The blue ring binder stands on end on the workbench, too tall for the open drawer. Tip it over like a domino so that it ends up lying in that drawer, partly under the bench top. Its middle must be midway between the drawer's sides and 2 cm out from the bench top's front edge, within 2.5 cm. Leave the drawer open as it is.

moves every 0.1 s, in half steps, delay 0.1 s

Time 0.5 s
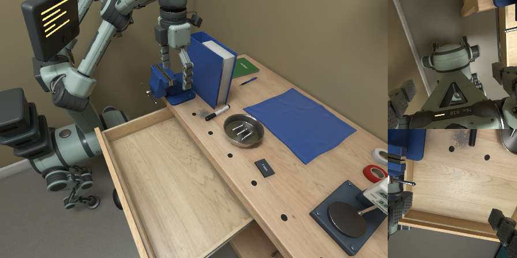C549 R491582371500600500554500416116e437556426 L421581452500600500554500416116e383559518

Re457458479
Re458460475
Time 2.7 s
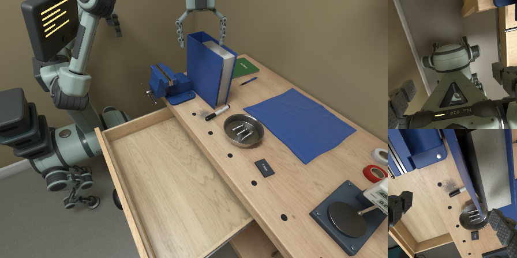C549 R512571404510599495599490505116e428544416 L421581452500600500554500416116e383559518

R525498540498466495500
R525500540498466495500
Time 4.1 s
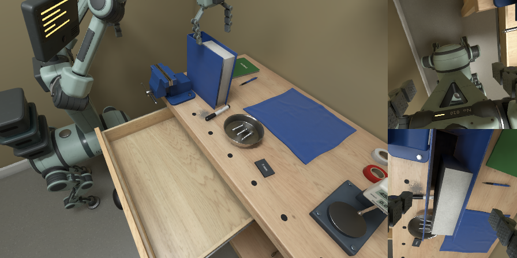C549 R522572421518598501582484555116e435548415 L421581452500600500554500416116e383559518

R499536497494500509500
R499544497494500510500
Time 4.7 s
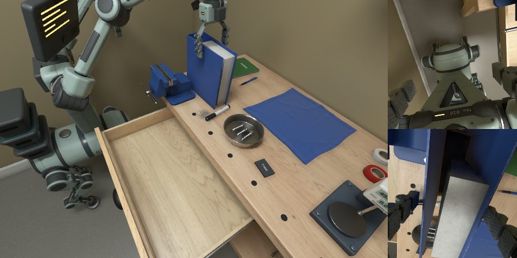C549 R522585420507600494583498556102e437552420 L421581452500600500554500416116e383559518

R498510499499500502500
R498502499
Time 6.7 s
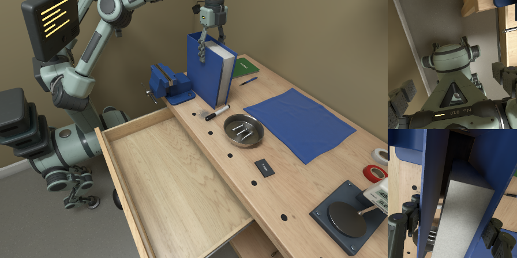C549 R522588420505600493583500556071e438553421 L421582452500600500554500416116e383559518

R480414492509500488500
R480402490510500487500
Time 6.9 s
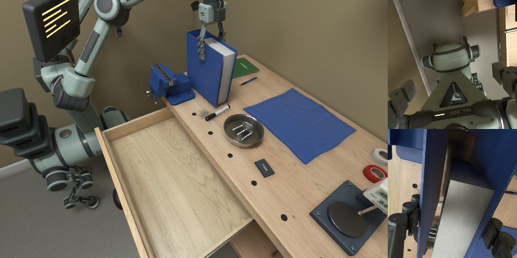C549 R521582419508600494583497556071e436551419 L421582452500600500554500416116e383560518

R483410489507500488500
R487432490506500490500
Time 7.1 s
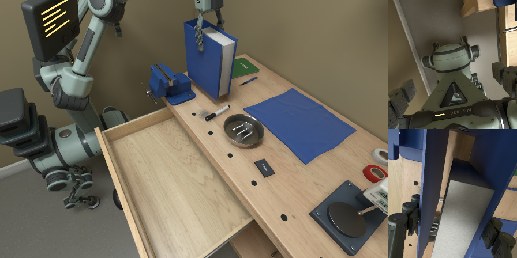C549 R519572418512599498583491555071e434548416 L421581452500600500553500416116e383559518

R489454496505500493500
R494474500501500496500
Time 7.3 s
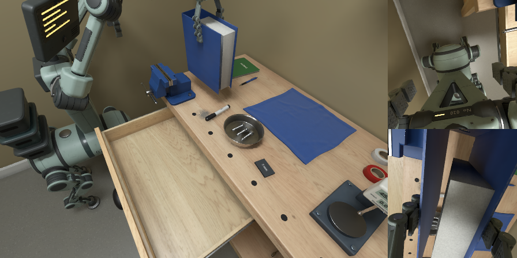C549 R518565417516599500582486555071e433546413 L421581452500600500554500416116e383559518

hold
hold
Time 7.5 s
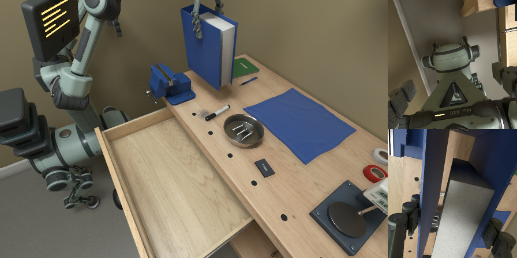C549 R517563417517598501582485555071e433545412 L421581452500600500554500416116e383559518

hold
R496492499503500499500
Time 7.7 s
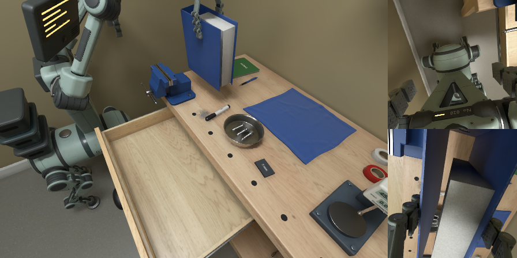C549 R517563417518598500582485555071e433545413 L421582452500600500554500416116e383559518

hold
R496492494501502498500
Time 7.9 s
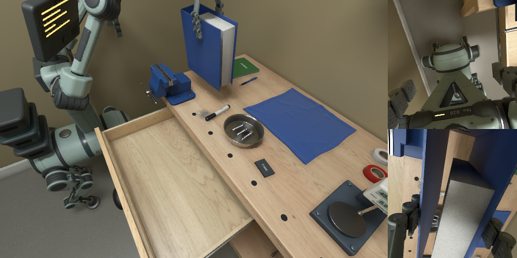C549 R517563417518598501582485555071e433545413 L421582452500600500554500416116e383559518

R493492484500506500500
R488492470499514502500
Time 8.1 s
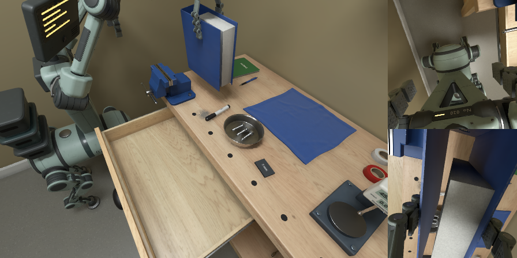C549 R517563416518598501582485555071e432545413 L421582452500600500554500416116e383559518

R486492454501520503500
R483492440499526502500
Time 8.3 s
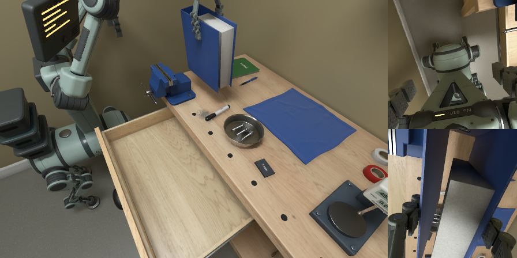C549 R516563413517599499585486550071e432545412 L421582452500600500554500416116e383559518

R481492428499530502500e487488484
R480490421499534504500e492490477
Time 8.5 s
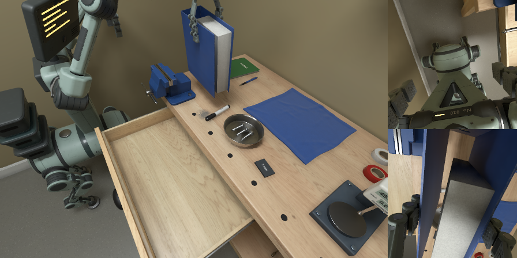C549 R515563407516599498590487542071e431544412 L421582452500600500554500416116e383559518

R477490418500536504500e498492478
R477492418500536504500e500492478
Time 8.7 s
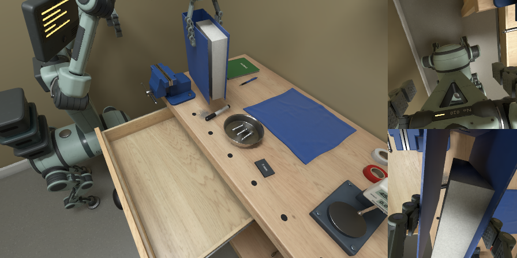C549 R513563398514599495595488529071e430542410 L421582452500600500554500416116e383559518

R479492418500536504500e503494475
R479494418500536504500e507496472
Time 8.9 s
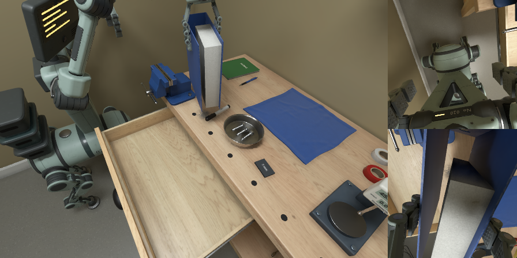C549 R510563388511599493598490516071e429542408 L421582452500600500554500416116e383559518

R479496418500534504500e507498471
R479498418500534504500e508498469
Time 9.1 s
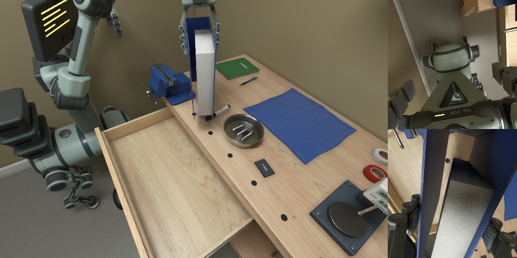C549 R508563379508599492600492501071e430541405 L421582452500600500554500416116e383559518

R479500418500536504500e509500467
R479504418501536503500e509500467
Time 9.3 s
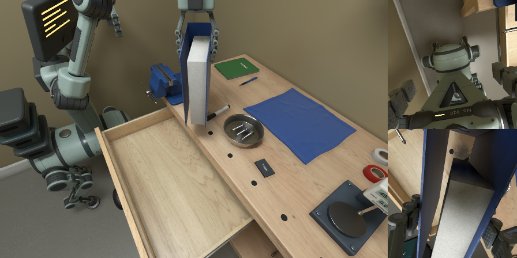C549 R506563370505599491599494488071e431541401 L421582452500600500554500416116e383559518

R479506418501536503500e509502467
R479508418501536503500e511502466
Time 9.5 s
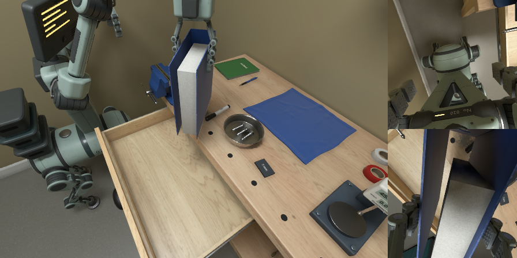C549 R504565360502600491596495474071e433541398 L421582452500600500554500416116e383560518

R478512420501536503500e511502466
R478516420501536503500e510502465
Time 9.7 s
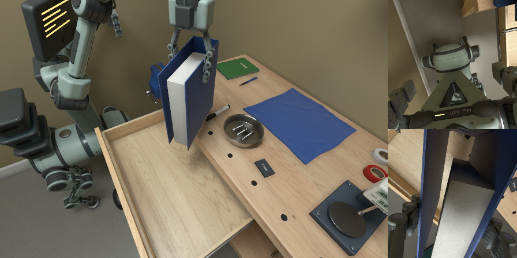C549 R502567351500600491592497460071e434541394 L421581452500600500554500416116e383559518

R480516419499534502500e513504462
R480514419500534500500e514506458
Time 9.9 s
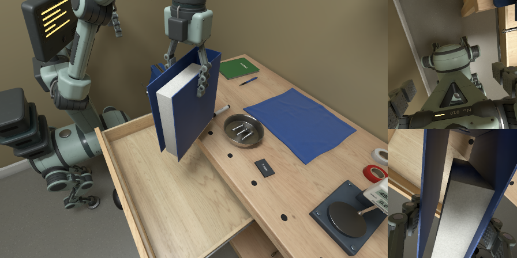C549 R499569342498600492585498447071e435541390 L421581452500600500553500416116e383559518

R480514421502536501500e512510453
R482520420502534501500e515512450
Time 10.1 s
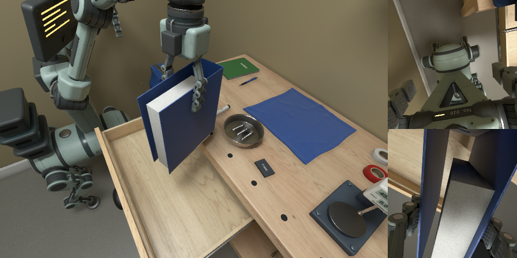C549 R497572332496600492577498436071e437542386 L421582452500600500554500416116e383559518

R487532419501532503500e517516451
R496550428501528503500e519520458
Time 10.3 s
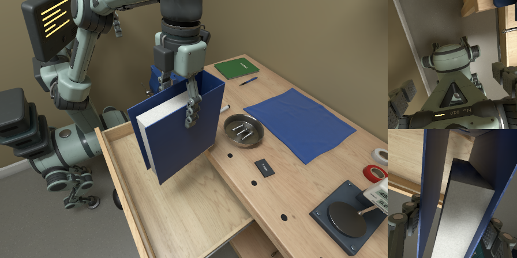C549 R495575323495600494567499426071e439543380 L421582452500600500554500416116e383559518

R507568438502520501500e521524468
R517578451501512498500e526524478
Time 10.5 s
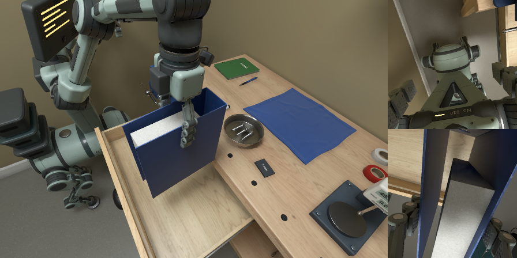C549 R495581315493600495558500419071e441545375 L421581452500600500554500416116e383559518

R524584462e528524483
R524584471500500500500e528526483
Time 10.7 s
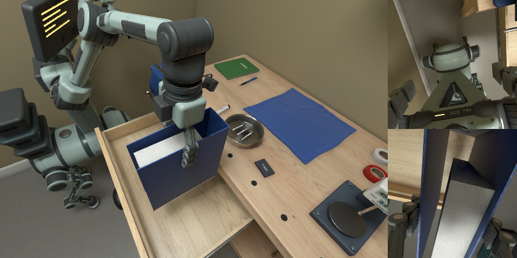C549 R497591309493600496554500416071e445548373 L421581452500600500554500416116e383559518

R525578475e526528482
R520562482e522524483
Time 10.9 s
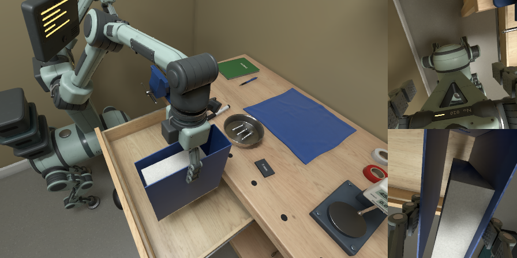C549 R500602305493600495554500416071e448551371 L421582452500600500554500416116e383559518

R515540489e513516488
R509518495e507510492
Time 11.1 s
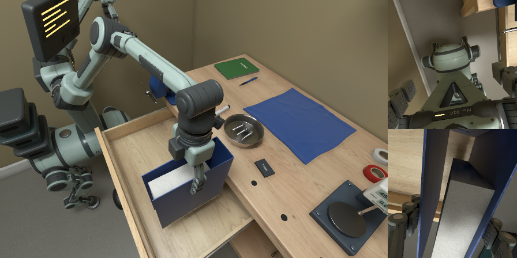C549 R502610302492600495554500416071e451554369 L421582452500600500554500416116e383560518

R503500499e501502496
Re498498499
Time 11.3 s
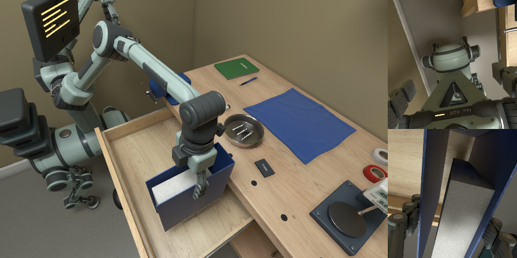C549 R504614301493600495554500416071e452555368 L421581452500600500554500416116e383559518

hold
hold
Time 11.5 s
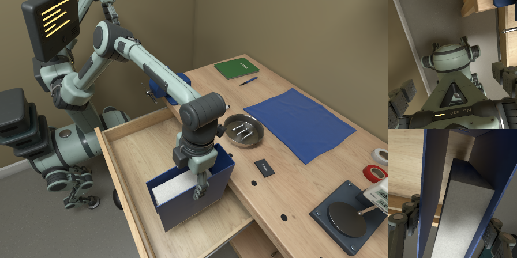C549 R504614301493600495554500416071e452555368 L421581452500600500554500416116e383559518

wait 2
R497488503
hold
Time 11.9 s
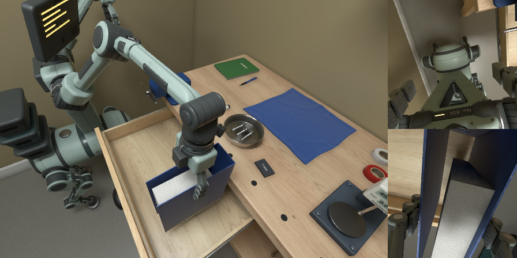C549 R504614301493600495554500416071e452555369 L421582452500600500554500416116e383559518

hold
hold
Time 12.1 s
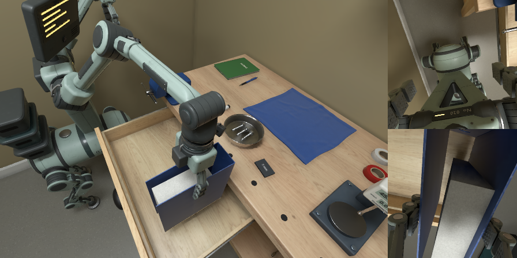C549 R503613302493600495554500416071e452555369 L421582452500600500554500416116e383559518

R499504502
R499516502
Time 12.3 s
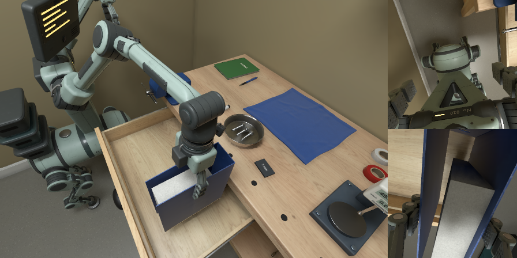C549 R503613302493600495554500416071e452555369 L421582452500600500554500416116e383559518

R499530502
R499536502e506506502
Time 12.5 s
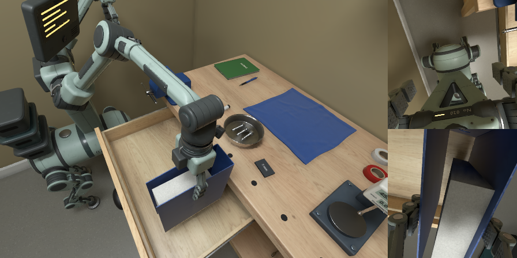C549 R503616302493600495554500416071e452556369 L421582452500600500554500416116e383559518

R497532501e504504500
R497522501e504504500
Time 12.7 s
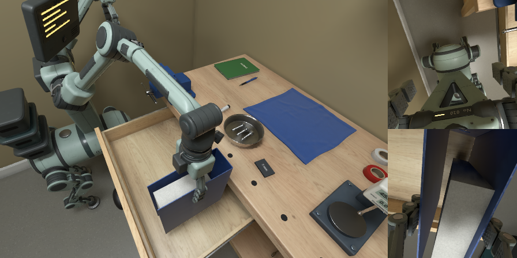C549 R503621302493600495554500416071e453556370 L421582452500600500554500416116e383560518

R499514502e504502500
R499510502e503502499
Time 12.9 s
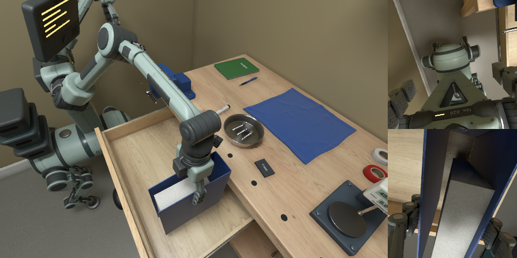C549 R503625301493600495554500416071e454557370 L421581452500600500554500416116e383559518

R499502502e501500498
Re499500497
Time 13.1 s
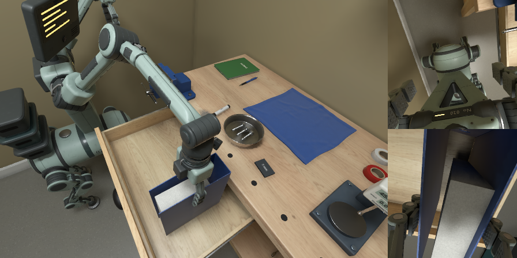C549 R503627302493600495554500416071e454557370 L421581452500600500553500416116e383559518

hold
hold
R497502501500502500540
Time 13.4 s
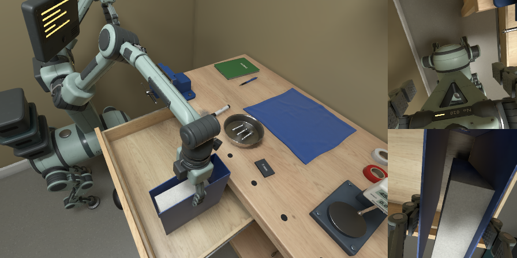C549 R503627302493600496554500416071e454558370 L421582452500600500554500416116e383560518

R497502501500502500540
R500502500500500500540
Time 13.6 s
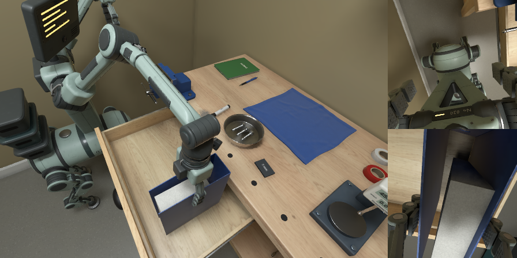C549 R503627302493600495554500416072e455558370 L421581452500600500554500416116e383560518

R500502500500500500540
R500502500500500500532
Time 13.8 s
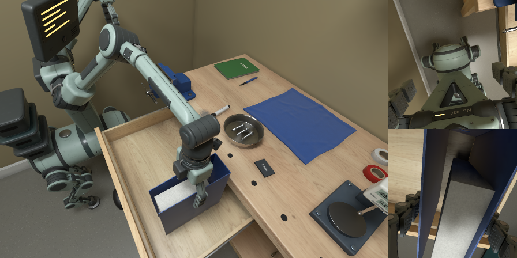C549 R503627302493600495554500416090e455558370 L421581452500600500554500416116e383560518

hold
hold
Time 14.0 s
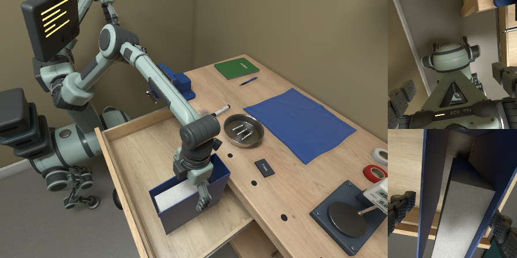C549 R503628302493600495554500416115e455558370 L421582452500600500554500416116e383560518

hold
R497498501
R495488507
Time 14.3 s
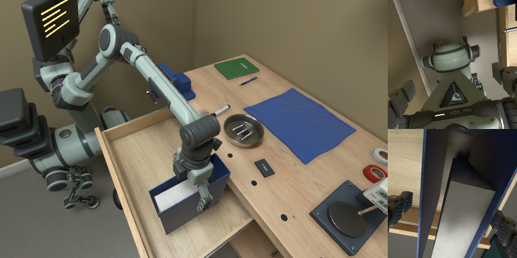C549 R503628302493600495554500416116e455558370 L421581452500600500554500416116e383560518

R492478514
R484478524
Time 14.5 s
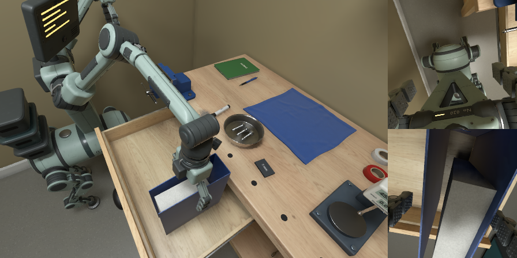C549 R503627302493600496554500416116e454557371 L421581452500600500554500416116e383560518

R478482534e478474534
R474484544e475470542
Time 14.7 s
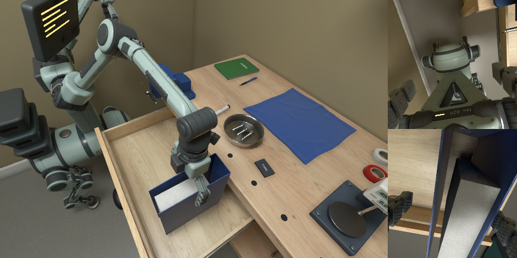C549 R501624305493600495554500416116e453555374 L421581452500600500554500416116e383560518

R470486548e476474549
R469490552e475478552
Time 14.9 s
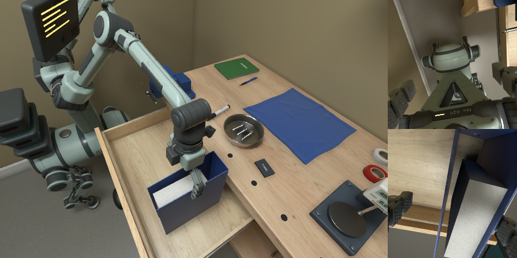C549 R498623309493600495554500416116e450552378 L421581452500600500554500416116e383559518

R467490549e474480550
R464488546e473480547
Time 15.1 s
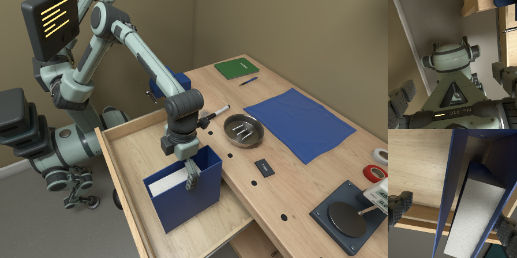C549 R495621315493600495554500416116e447549385 L421582452500600500554500416116e383559518

R461486543e469480546
R454480540e461480543
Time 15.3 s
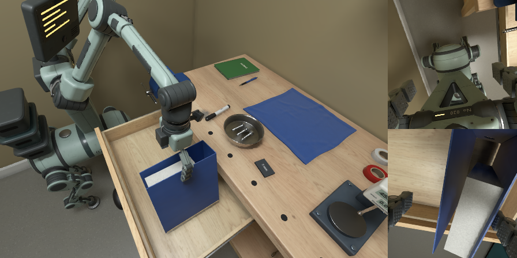C549 R491620320493600495554499416116e444547390 L421581452500600500554500416116e383559518

R448478533e459480539
R456480525e467484530
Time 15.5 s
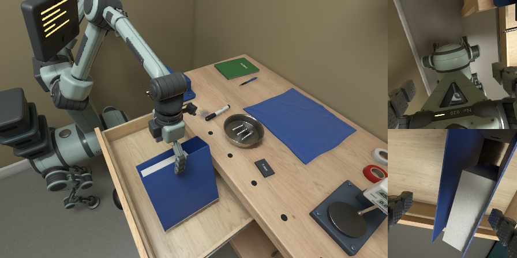C549 R486618325493600495554499416116e439544395 L421582452500600500554500416116e383559518

R470486516
R484494507
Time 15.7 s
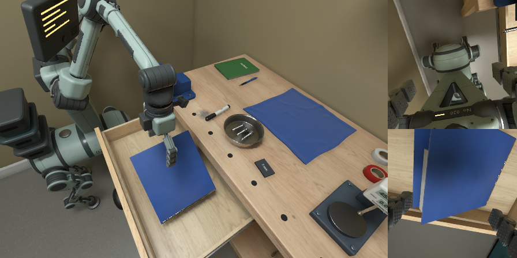C549 R481616328493600495554499416116e435542399 L421581452500600500554500416116e383559518

hold
hold
